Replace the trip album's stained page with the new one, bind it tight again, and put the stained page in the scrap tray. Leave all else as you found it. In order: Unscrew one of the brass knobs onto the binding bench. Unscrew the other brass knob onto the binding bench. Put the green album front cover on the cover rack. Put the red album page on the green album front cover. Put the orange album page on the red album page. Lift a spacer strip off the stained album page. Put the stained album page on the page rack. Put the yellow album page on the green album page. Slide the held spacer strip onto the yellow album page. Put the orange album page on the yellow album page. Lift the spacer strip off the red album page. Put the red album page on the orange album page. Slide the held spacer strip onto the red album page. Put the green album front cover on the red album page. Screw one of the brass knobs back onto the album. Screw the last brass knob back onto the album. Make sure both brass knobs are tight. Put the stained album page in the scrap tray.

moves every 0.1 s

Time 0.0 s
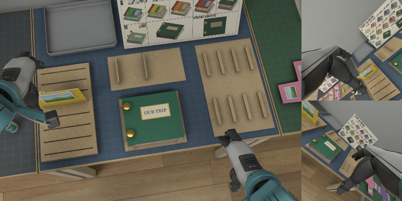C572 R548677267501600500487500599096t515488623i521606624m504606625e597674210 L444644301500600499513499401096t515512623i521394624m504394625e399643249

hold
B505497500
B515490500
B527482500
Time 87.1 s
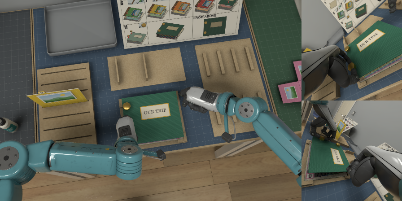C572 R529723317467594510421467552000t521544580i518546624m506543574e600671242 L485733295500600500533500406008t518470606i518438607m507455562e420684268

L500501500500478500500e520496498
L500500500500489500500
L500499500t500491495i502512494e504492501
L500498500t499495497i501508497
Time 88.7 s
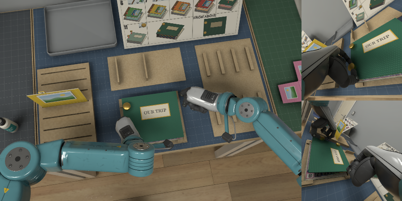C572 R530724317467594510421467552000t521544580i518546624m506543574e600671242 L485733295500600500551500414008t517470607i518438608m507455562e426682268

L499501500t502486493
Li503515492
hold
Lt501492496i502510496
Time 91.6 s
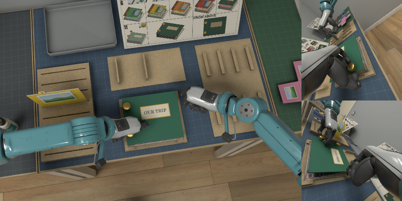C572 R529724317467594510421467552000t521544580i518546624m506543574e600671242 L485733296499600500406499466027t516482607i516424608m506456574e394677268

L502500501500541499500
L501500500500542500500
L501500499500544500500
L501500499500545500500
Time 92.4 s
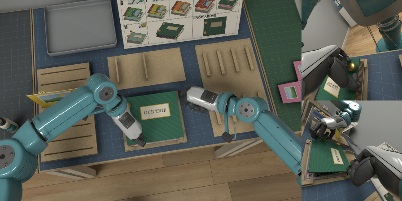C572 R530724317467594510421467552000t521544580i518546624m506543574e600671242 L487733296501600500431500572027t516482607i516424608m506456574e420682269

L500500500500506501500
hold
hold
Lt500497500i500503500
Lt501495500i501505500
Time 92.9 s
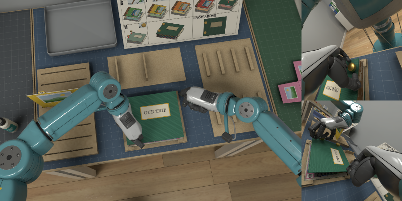C572 R529724317467594510421467552000t521544580i518546624m506543574e600671242 L487733296500600500435500576026t516482607i516424608m506456574e422681269

Li501505500
Li501505500
Li500505500
Lt500499500i500505500
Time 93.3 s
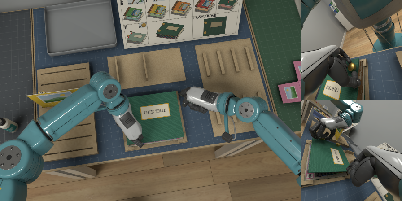C572 R529724317467594510421467552000t521544580i518546624m506543574e600671242 L487733296500600500435500576018t517477607i517431608m506456574e422681269

Lt499504500i500505500
Li501505500
Li501505500
Lt500499500i500501500
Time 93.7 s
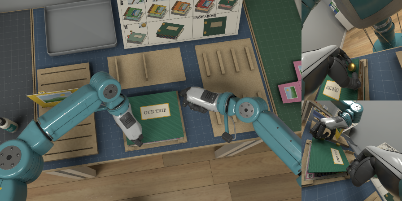C572 R530724317467594510421467552000t521544580i518546624m506543574e600671242 L487733296500600500435500576019t516481607i518436608m506456574e422681269

Lt500495499i500503498m500500499
Lt501490498i501507496m500500497
Lt501487496i502512493
Lt501488496i502512493m500500497
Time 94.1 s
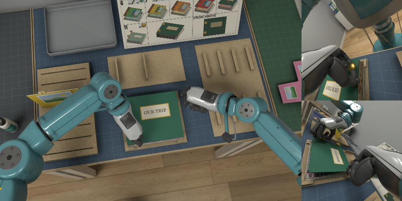C572 R530724317467594510421467552000t521544580i518546624m506543574e600671242 L487733296500600500435500576010t517473605i518438607m506456571e422681269

Lt502488496i503514493m500500497
Lm500500497
Li503515493m500500497
Lm500500497
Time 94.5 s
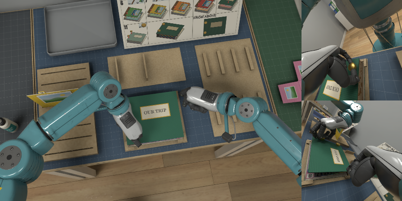C572 R530724317467594510421467552000t521544580i518546624m506543574e600671242 L487733296500600501434499576008t518471606i521438608m506456567e423681269

Lm500500497
hold
Lt501490495m500499497
hold
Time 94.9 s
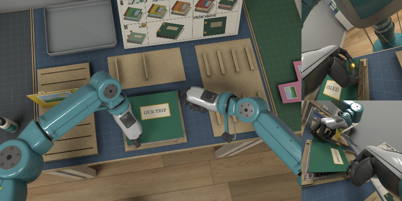C572 R530724317467594510421467552000t521544580i518546624m506543574e600671242 L487733296500600500434499575008t518470606i522438608m506456564e423681269

L500501500500496500500
L499501500500487500500
L499501500500476499500e467502501
L499501500500465499500
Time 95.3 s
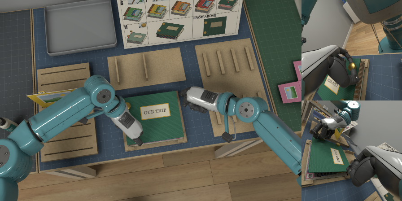C572 R529723317467594510421466552000t521544580i518546624m506543574e600671242 L486733296499600501418499557008t517470607i522438608m506455563e415681269

L499501500500458500500
L499501500499455499500e458493498
L499501500500456499500
L499501499500458499500
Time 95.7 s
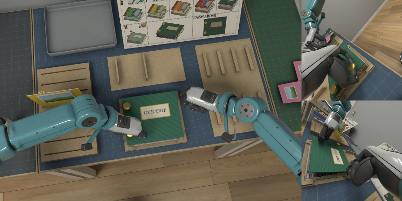C572 R529724317467594510421467552000t521544580i518546624m506543574e600671242 L486733296498600501400498497008t517470607i522438608m506455563e399678269

L500501499500460499500e484485498
L500501499500461499500t502490494
L500502499500461499500
L500502499500459499500
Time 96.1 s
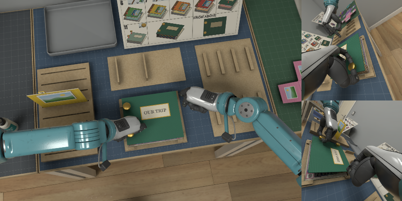C572 R529724317467594510421467552000t521544580i518546624m506543574e600671242 L485733296499600500418499443008t517470606i522438608m506455563e395672268

L500501499500457499500
L500501499500455500500
L500501499500455500500
L500501499501455500500e535506504
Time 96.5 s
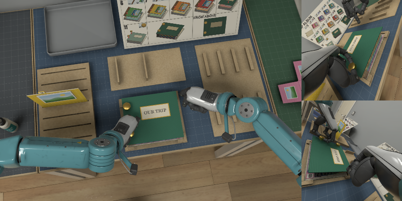C572 R530724317467594510421467552000t521544580i518546624m506543574e600671242 L485733296500600498469499405008t518470607i522438608m506455563e402675270

L501502500501455500500
L501501500501454501500t503490494
L501501499500455501500e543508497
L501502499500462501500
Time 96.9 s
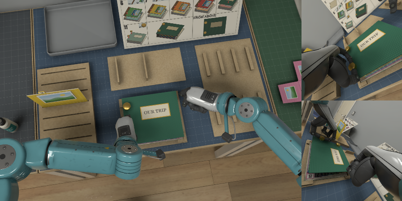C572 R529723317467594510421467552000t521544580i518546624m506543574e600671242 L485733295501600499533499406008t519470607i522438608m506455563e418678270

L501502500500471501500
L501501500500483501500
L500500500
L500499500
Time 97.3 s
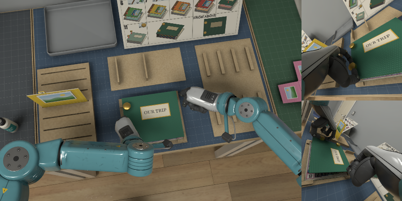C572 R529724317467594510421467552000t521544580i518546624m506543574e600671242 L485733295501600499552499414008t520470607i522438608m506455563e425680268

L501499500
hold
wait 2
L501498500
L501497500
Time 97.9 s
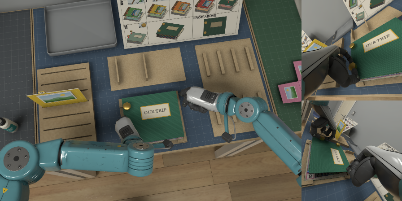C572 R529724317467594510421467552000t521544580i518546624m506543574e600671242 L485732295500600499551499414008t520470607i522438608m506455563e426680268

L501497501
L500497501
hold
hold
L500499500
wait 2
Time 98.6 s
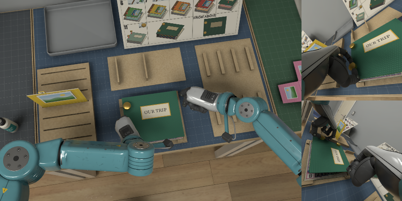C572 R530724317467594510421467552000t521544580i518546624m506543574e600671242 L485732295500600499551499414008t520470607i522438608m506455563e426680268

hold
L500500500
hold
L500501501
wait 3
Lt501494498i499509496
Lt501500500i500501500
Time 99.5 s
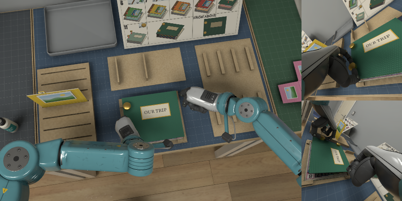C572 R529724317467594510421467552000t521544580i518546624m506543574e600671242 L485732295500600499551499414008t520470607i522438609m506455563e426680268

Lt500501500i500499500
Lt500502499i501499499
Lt500502499i501498499
Lt500503499i501498499
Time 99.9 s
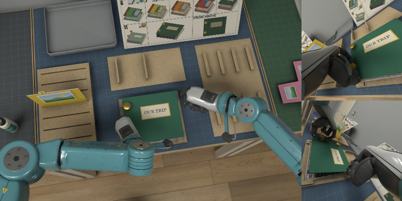C572 R530724317467594510421467552000t521544580i518546624m506543574e600671242 L485732295500600500551499414012t520473607i522436609m506455563e426680268

Lt498508501i498491500m500501504
Lt496513501i497488500m500501507
Lt497507500m500502507
Lt498502499i496496499m500500506
